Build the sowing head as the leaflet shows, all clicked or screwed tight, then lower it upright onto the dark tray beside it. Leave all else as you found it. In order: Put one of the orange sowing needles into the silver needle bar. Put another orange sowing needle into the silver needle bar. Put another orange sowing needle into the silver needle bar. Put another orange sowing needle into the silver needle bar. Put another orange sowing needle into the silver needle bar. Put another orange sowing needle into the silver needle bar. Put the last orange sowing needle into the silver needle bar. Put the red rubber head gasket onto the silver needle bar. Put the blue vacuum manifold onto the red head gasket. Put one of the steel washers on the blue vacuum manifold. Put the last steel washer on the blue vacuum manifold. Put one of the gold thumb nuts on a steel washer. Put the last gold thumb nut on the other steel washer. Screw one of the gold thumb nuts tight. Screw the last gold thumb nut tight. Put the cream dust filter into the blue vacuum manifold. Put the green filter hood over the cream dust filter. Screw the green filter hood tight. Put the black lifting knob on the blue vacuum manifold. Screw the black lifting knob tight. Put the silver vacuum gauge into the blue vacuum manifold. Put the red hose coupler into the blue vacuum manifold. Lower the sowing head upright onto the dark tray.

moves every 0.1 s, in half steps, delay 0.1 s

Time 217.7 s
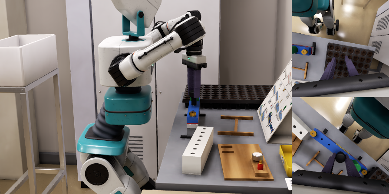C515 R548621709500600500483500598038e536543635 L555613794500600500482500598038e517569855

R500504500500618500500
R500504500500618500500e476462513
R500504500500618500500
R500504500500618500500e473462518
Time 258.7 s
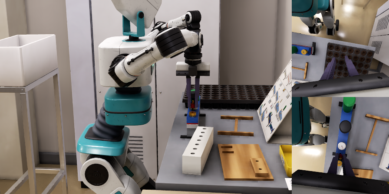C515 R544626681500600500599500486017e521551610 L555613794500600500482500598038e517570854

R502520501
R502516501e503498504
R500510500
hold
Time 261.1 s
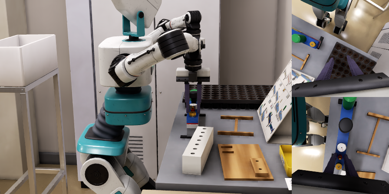C515 R544630681500600500599500486031e521551610 L554613780500600501440499580054e529561845

R498436490 L488496394498396499500e553440426
R500418478 L489496392498396499500e548442417
R498434445 L489494392498396499500e539440412
R497462411 L489496392498398499500e530442408
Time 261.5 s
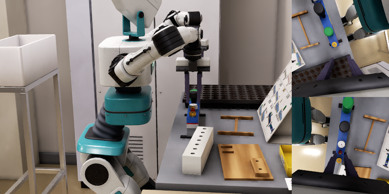C515 R544615678501600500599499486031e513549606 L552612757500600501401500514054e540548827

R496486386 L490496390498398499500e520442402
R497500376 L490494390498396499500e510444400
R497506376 L489494392496396498500e500448397
R496506386 L490496394496398498500e491452397
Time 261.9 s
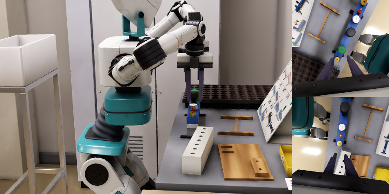C515 R544612653500600501599500486031e496563593 L549611733500600502420501440054e543535803

R497504416 L492496400498404499500e485460401
R499502448 L493496411498416499500e480470410
R501502476 L495496437498438499500
L497498461498462499500
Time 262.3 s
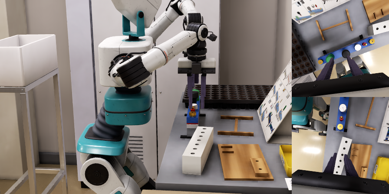C515 R543613637500600501599500486031e489570590 L548610712500600501475501403054e539529784

L500500482498482499500
L501500494
hold
hold
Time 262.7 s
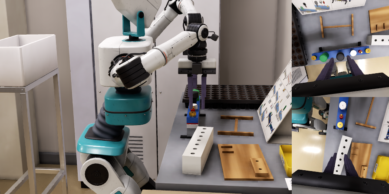C515 R543613637500600500599500486031e489569590 L547610709500600501487501401054e538528781

hold
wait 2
L500512500
L500528500
L499544502
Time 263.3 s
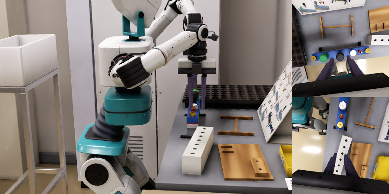C515 R543613637500600500599500486031e489569590 L547612709500600500487500401054e539529781

L500552500
L500544500
L500528500
L499514502
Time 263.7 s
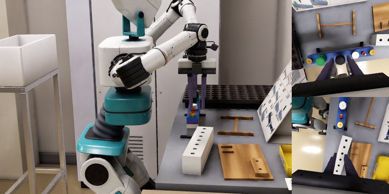C515 R543613637500600500599500486031e489569590 L547621709500600501487501401054e542531780

hold
hold
L501498498498500499460
L501498498498500499460
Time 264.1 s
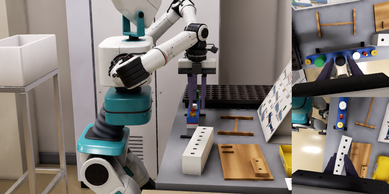C515 R543613637500600500599500486031e489569590 L547623709500600500487500401054e542531780

L500500500500500500460
hold
L500500500500500500460
L500500500500500500490
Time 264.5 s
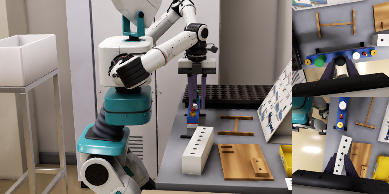C515 R543613637500600500599500486031e489569590 L547622709500600500487500401038e542531780

L500500500500500500490
L500500500500500500490
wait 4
L500492500
L500480500
L500458500
L502432501
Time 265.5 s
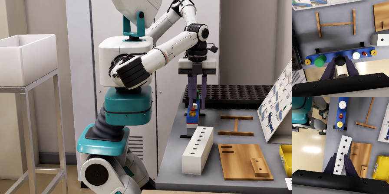C515 R543613637500600500599500486031e489569590 L547620709500600501487501401038e541531781

L506408505498500499500
L513410520
L523434538
L535460555
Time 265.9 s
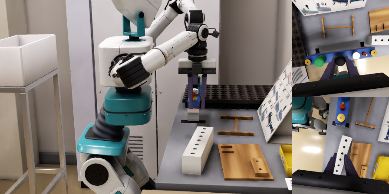C515 R543613636500600500599500486031e489569590 L550605714500600500486500401038e538528787

L547476572e497504564
L552484584e498510571
L552488589e497514572
L552490589e496518570
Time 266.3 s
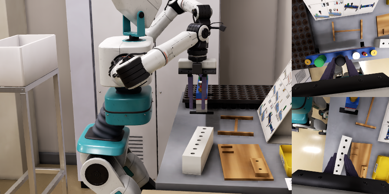C515 R543613637500600500599500486031e489569590 L561603731500600500486500401038e538531803

L553490587e495520564
L555488586e490520560
L554488585e490520555
L553488587e490522551
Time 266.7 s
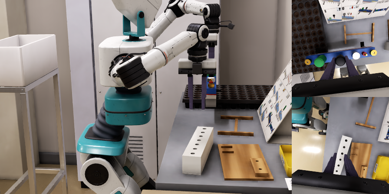C515 R543613637500600500599500486031e489569590 L573603751500600500486500401038e537536817

L553488587e488522546
L553486587e489520539
L551486586e491520536
L554488585501502498500e492518530
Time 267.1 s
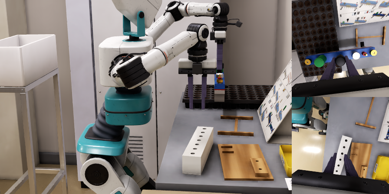C515 R543613637500600500599500486031e489569590 L585603771499600500486500401038e535542826

L554488585e496518522
L552486584e497516519
L550486583e498514513
L548486578e502512505
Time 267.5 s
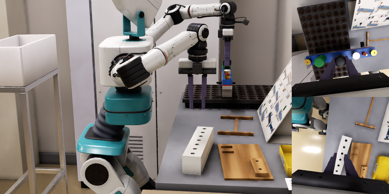C515 R543613637500600500599500486031e489569590 L597603790499600500485500401038e535546831

L541486565e504508500
L533486550e505504498
L521486533e504502497
L512484517e502498496
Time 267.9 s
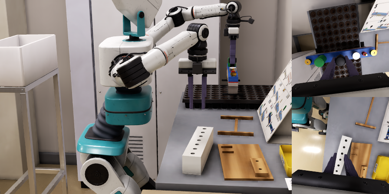C515 R544613637500600500599500486031e489569590 L605604803500600500486500401038e537548831

L504484504e500496496
Le500496496
L497486496
hold
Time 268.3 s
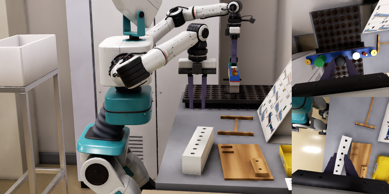C515 R543613637500600500599500486031e489569590 L606604804500600500486500401038e537549831

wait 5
L497484496
L496484496
hold
hold
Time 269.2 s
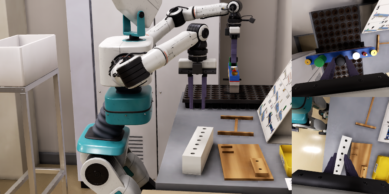C515 R544613637500600500599500486031e489569590 L605603803500600500486500401038e537548831

hold
L498492499
L496498498
L495508497
L493514496
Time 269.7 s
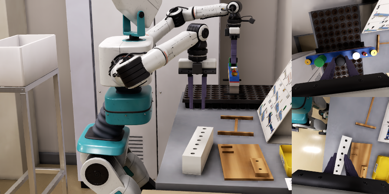C515 R543613637500600500599500486031e489569590 L605605803500600500486500401038e537549832

L495510497
L496502498
L498496499
L496496498
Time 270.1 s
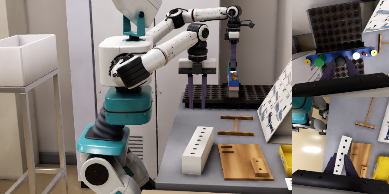C515 R544613637500600500599500486031e489569590 L605610803500600500486500401038e536551833

hold
L496490498500500500500
hold
hold
L497502496500500500518
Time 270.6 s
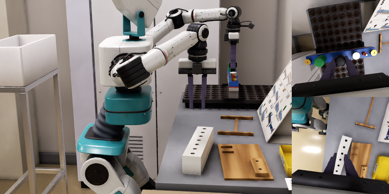C515 R543613637500600500599500486031e489569590 L605610803500600500486500401038e536551833

hold
hold
hold
hold
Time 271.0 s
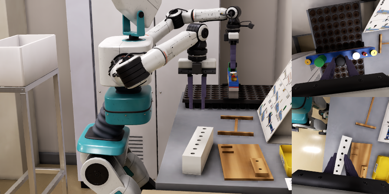C515 R543613637500600500599500486031e489569590 L605610802501600500485500401051e536551834

hold
L500496504e498492495
L499482502
L498456499
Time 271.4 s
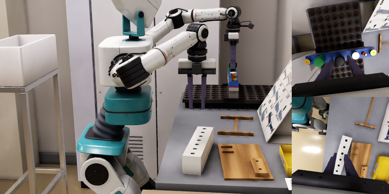C515 R543613637500600500599500486031e489569590 L604609803500600500486500401056e536550833

L495428497
L479418487
L456428476
L435452465
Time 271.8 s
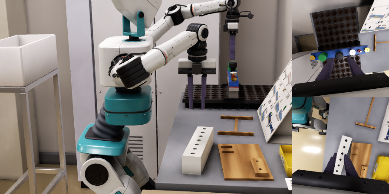C515 R543613637500600500599500486031e489569590 L601594801500600500486500401056e533544831

L423474457
L430490461e468486520
L451496473
L471498486
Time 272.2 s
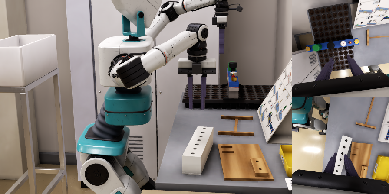C515 R543613637500600500599500486031e489569590 L586589792501600500485501401056e527541835

L489500495
hold
hold
hold
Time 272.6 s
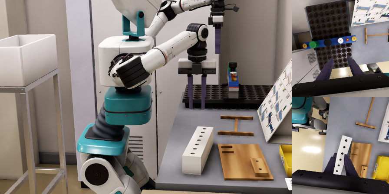C515 R543613637500600500599500486031e489569590 L584589791500600500486500401056e526541835

hold
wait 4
L502502501
hold
hold
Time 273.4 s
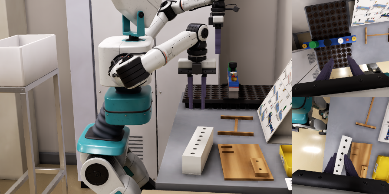C515 R543613637500600500599500486031e489569590 L584589791500600500486500401056e527541835

hold
hold
hold
hold
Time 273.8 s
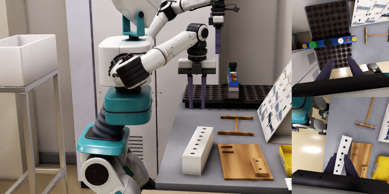C515 R543613637500600500599500486031e489569590 L584589791500600500486500401056e527541835

hold
hold
hold
hold
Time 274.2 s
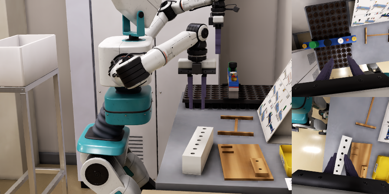C515 R543613637500600500599500486031e489569590 L584589791500600500486500401056e527541835

done
